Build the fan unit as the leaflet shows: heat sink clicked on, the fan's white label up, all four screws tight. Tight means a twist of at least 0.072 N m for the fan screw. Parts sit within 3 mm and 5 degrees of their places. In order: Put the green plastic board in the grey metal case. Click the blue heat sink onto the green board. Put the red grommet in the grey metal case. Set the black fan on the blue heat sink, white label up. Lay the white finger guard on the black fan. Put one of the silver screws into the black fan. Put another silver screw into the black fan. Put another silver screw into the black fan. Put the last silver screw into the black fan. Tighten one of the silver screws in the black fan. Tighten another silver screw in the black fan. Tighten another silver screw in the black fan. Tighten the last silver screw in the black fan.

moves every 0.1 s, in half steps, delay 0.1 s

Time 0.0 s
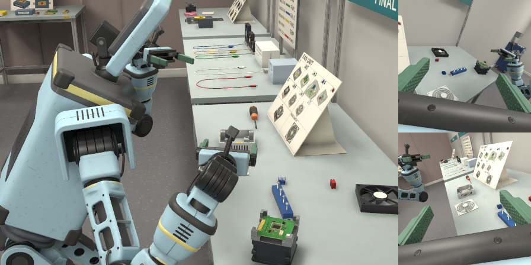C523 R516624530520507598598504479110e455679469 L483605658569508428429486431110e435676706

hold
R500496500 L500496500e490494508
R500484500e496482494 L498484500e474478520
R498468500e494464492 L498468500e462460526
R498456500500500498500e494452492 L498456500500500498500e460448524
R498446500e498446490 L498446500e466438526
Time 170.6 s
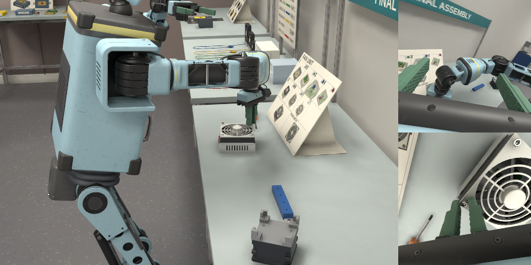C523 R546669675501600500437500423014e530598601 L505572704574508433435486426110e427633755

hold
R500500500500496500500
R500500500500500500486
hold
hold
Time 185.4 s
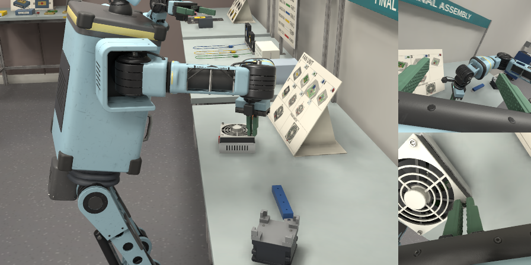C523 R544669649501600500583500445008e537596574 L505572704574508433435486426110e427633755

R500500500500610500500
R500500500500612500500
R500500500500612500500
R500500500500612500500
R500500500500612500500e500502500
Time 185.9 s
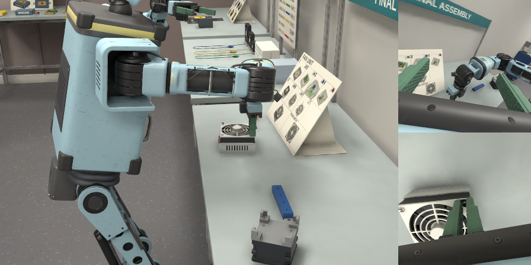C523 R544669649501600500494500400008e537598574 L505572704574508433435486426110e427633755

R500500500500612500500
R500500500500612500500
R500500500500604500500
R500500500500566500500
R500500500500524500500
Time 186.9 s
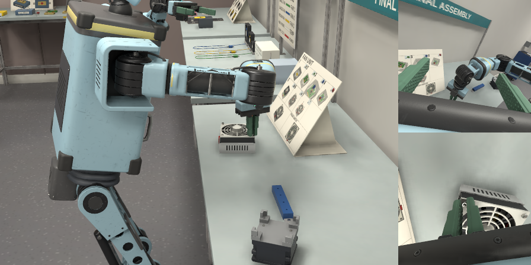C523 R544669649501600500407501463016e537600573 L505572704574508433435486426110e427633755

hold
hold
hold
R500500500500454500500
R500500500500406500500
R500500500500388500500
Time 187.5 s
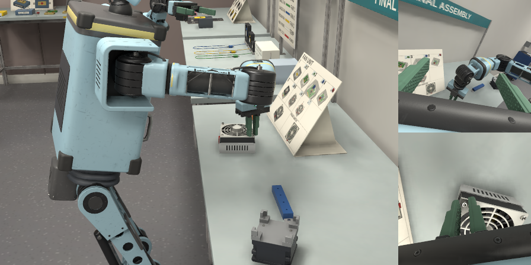C523 R544669649501600500413501451014e537600573 L505572704574508433435486426110e427633755

R500500500500388500500e502486502
R500500500500388500500
R500498500500388500500
R500500500500388500500
R500500500500390500500
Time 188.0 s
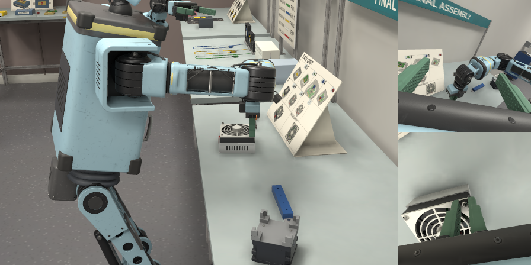C523 R544669649501600500499500400014e537598574 L505572704574508433435486426110e427633755

R500500500500388500500
R500500502500388500500
R500500502500388500500
R500500500500388500500e502488502
R500500500500388500500
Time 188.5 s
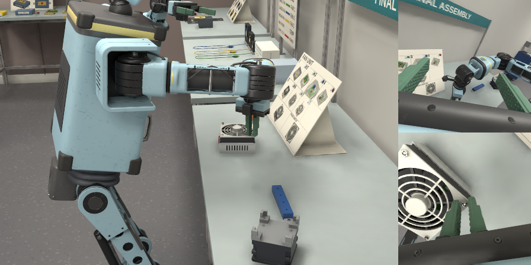C523 R544669649501600500586499449014e537597574 L505572704574508433435486426110e427633755

R500500500500388500500
R500498500500388500500
R500500498500390500500
R500500500500388500500
R500500500500388500500
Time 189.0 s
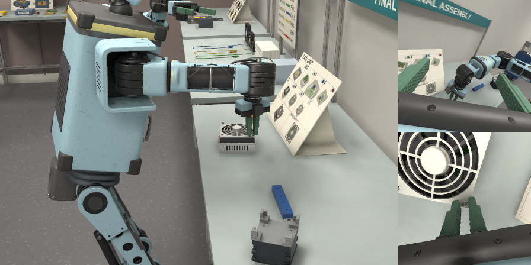C523 R544669649501600500587499548014e537595574 L505572704574508433435486426110e427633755

R500500500498388500500
R500500500498388500500
R500500500500388502500e500490504
R500500500500390502500
R500500500500388500500
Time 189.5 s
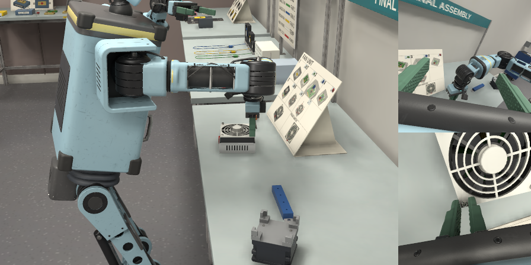C523 R544669649501600500502500600014e537594575 L505572704574508433435486426110e427633755

R500502500500388500500
R500500500500388500500
R500500500500396500500
R500500500500434500500
R500500500500476500500
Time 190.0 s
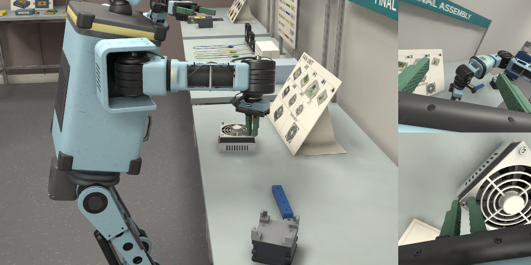C523 R544669649501600500416500553014e537594575 L505572704574508433435486426110e427633755

hold
R500500500500500500486
hold
hold
hold
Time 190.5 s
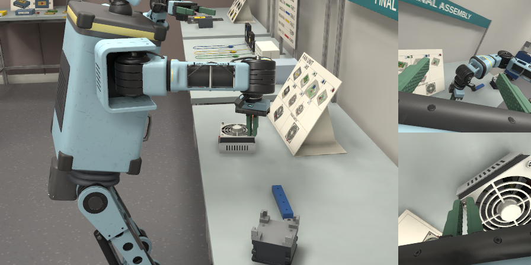C523 R544669649501600500410500544008e537594575 L505572704574508433435486426110e427633755

R500500500500508500500
R500500500500546500500
R500500500500588500500
R500500500500608500500e500496502
R500500500500612500500
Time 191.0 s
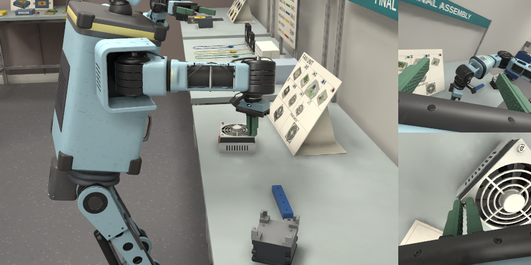C523 R544669649500600500430500571008e537594575 L505572704574508433435486426110e427633755

R500500500500612500500
R500500500500612500500
R500500500500612500500
R500500500500612500500
R500500500500612500500
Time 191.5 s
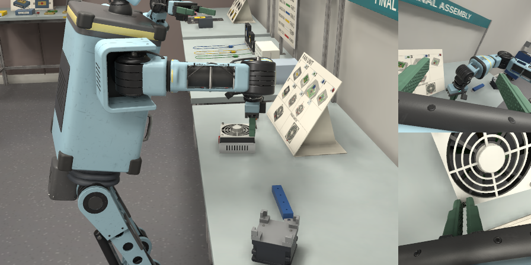C523 R544669649501600500526500596008e537595575 L505572704574508433435486426110e427633755

R500500500500612500500
R500500500500612500500e502498502
R500500500500612500500
R500500500500612500500
R500498500500612500500
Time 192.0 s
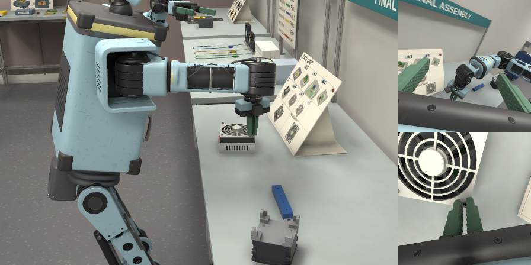C523 R544669649501600500597499525008e537595574 L505572704574508433435486426110e427633755

R500498500500612500500
R500500500500612500500
R500498500500612500500
R500498500500612500500e500498500
R500498500500612500500
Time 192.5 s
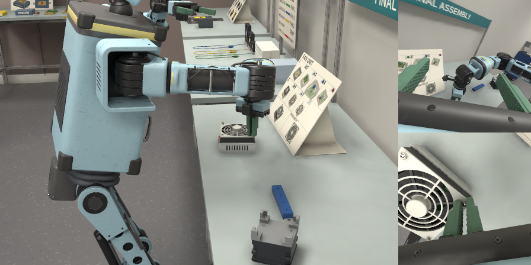C523 R544669649501600500570500429008e537597574 L505572704574508433435486426110e427633755

R500498500500612500500
R500498500500612500500
R500498500500612500500
R500498500500612500500
R500498500500612500500
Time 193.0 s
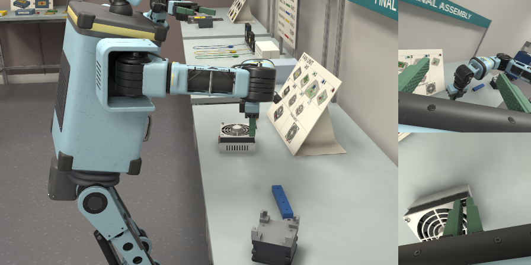C523 R544669649501600500474500404008e537598574 L505572704574508433435486426110e427633755

R500498500500612500500e500502500
R500498500500604500500
R500498500500566500500
hold
R500498500500504500500
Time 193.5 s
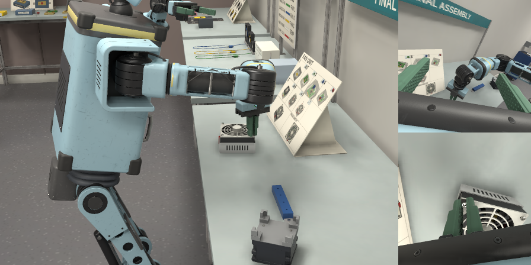C523 R544669649501600500408501461008e537600573 L505572704574508433435486426110e427633755

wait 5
R500496500
hold
hold
hold
R500498500500500500510
R500498500500500500506
hold
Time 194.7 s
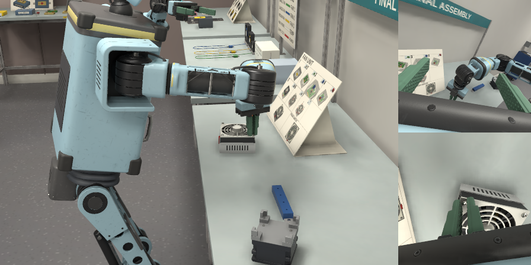C523 R544668649501600500407501463017e537600574 L505571704574508433435486426110e427633755

hold
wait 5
R500502500
hold
hold
hold
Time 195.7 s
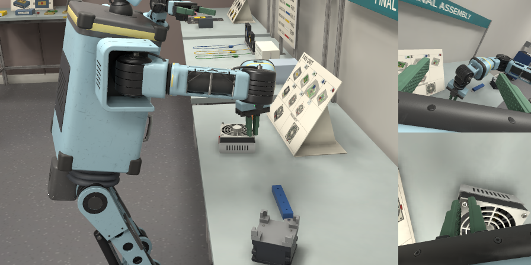C523 R544669649501600500407501463014e537600574 L505572704574508433435486426110e427633755

R500500500500456500500
R500500500500412500500
R500498500500398500500
R500498500500396500500
R500500500500396500500e500488502
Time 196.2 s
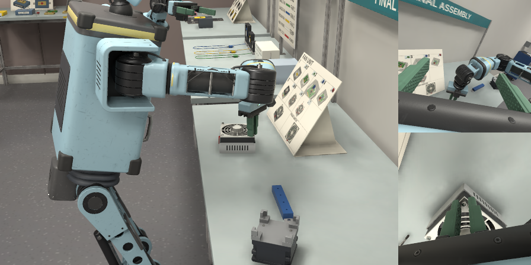C523 R544669649501600500445500416014e537599574 L505572704574508433435486426110e427633755

R500500500500396500500
R500500500500394500500
R498502500500394500500
R500498500500394500500
R500498500500394500500
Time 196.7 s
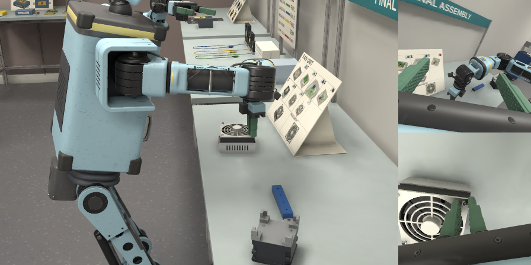C523 R544669649501600500539500408014e537597574 L505572704574508433435486426110e427633755

R500500500500396500500
R500500500500396500500
R500500500500396500500e502490502
R500500500500396500500
R500500500500396500500
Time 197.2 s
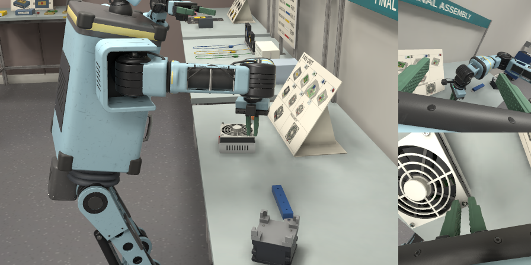C523 R544669649501600500598499481014e537596574 L505572704574508433435486426110e427633755

R500498500500396500500
R500500500500394500500
R500500500500394500500
R500500500500396500500
R500500500500402500500
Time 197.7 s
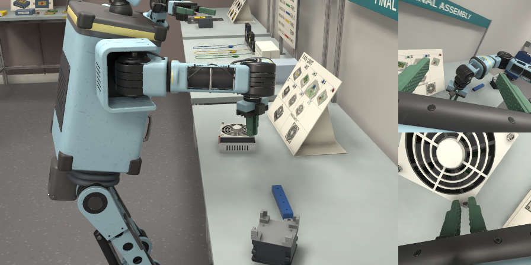C523 R544669649501600500570499571014e537595574 L505572704574508433435486426110e427633755

R500500500500438500500e500492504
hold
R500500500
R500502500500500502486
hold
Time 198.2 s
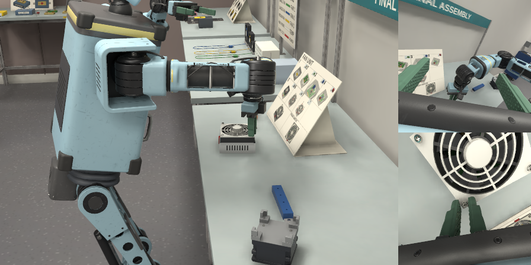C523 R544669649501600500539499592014e537594575 L505572704574508433435486426110e427633755

R500500500
hold
hold
hold
R500500500498508500500
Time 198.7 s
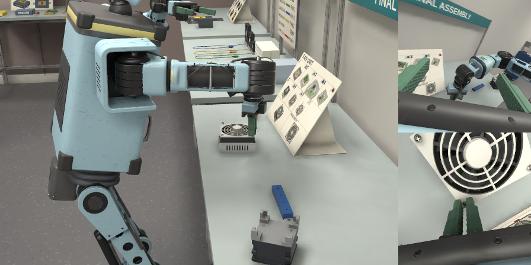C523 R544669649500600500539500592007e537594575 L505572704574508433435486426110e427633755

R500500500498544500500
R500500500500582500500
R500500500500602498500
R500500500500606498500
R500500500500604500500
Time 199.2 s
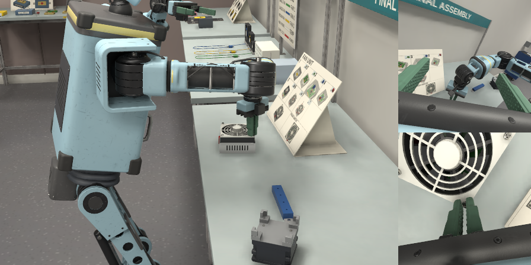C523 R544669649501600499585500553007e537595575 L505572704574508433435486426110e427633755

R500500498500604500500
R500500498500604500500e500500498
R500500498500606500500
R500500500500606500500
R500500500500606500500
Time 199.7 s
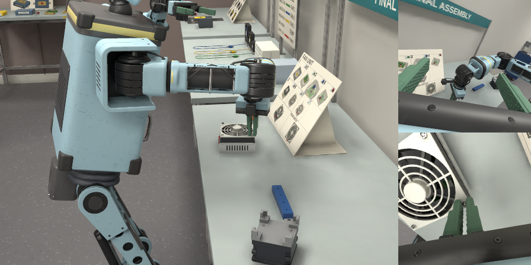C523 R544669649500600500591500459007e537596574 L505572705574508433435486426110e427633755

R498500500500604500500
R498500500500604500500
R498500500500604500500e500500500
R498500500500606500500
R498500500500606500500
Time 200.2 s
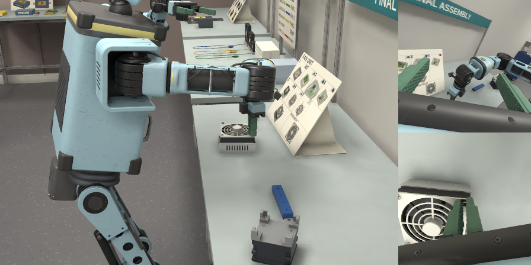C523 R544669649501600500517500401007e537597574 L505572704574508433435486426110e427633755

R498500500500606500500
R498500500500604500500
R498500500500604500500
R500500500500604502500e500502500
R500500500500598502500
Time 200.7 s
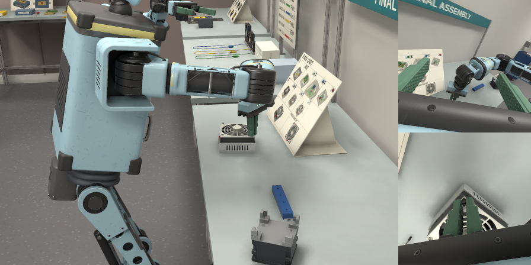C523 R544669649501600500427501431007e537599574 L505572704574508433435486426110e427633755

R500500500500562500500
R500500500500524500500
hold
hold
R500500500500500500510
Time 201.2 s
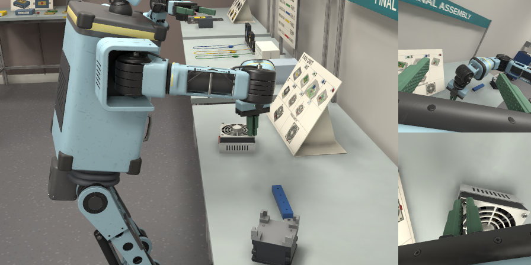C523 R544669649500600500407500463007e537600574 L505572704574508433435486426110e427633755

R500500500500500500507
hold
hold
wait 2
R500500500500452500500
R500500500500406500500
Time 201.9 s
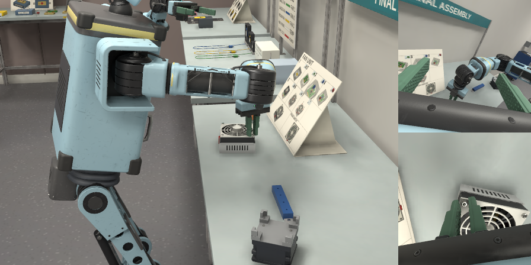C523 R544669649500600500407500463014e537600574 L505572704574508433435486426110e427633755

R500500500500390500500
R500500500500396500500
R500500500500434500500
hold
hold
